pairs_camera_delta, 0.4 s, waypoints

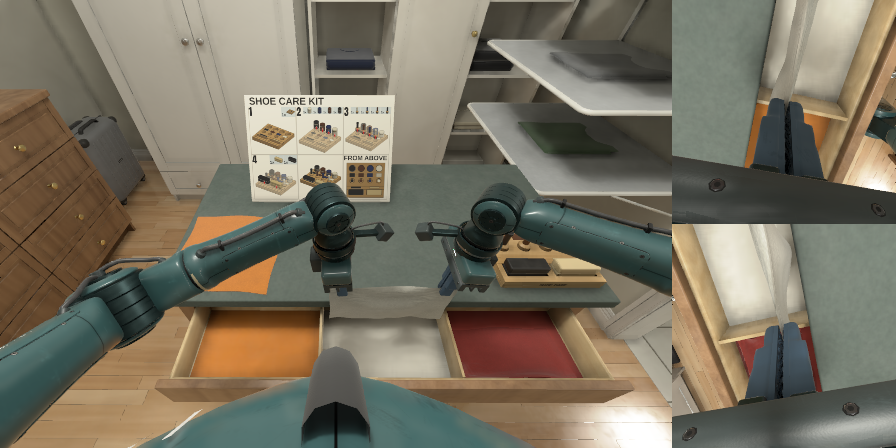R 215 125 571, -10 70 70, 0 -71 71, 2. L 12 125 570, 10 71 70, 0 70 -71, 2. Base. Head 0 45. Camera 1426, 0 -71 -71

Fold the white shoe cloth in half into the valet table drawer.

R: position x=+1 y=+33 z=+42 rotation rx=+0.2 ry=-0.1 rz=+0.0 grip=-2 | L: position x=+1 y=+33 z=+42 rotation rx=+0.2 ry=+0.0 rz=-0.1 grip=-2 | base forward=+0 left=+0 turn_left=+0.0 | head pan=+0.1 tilt=+0.0
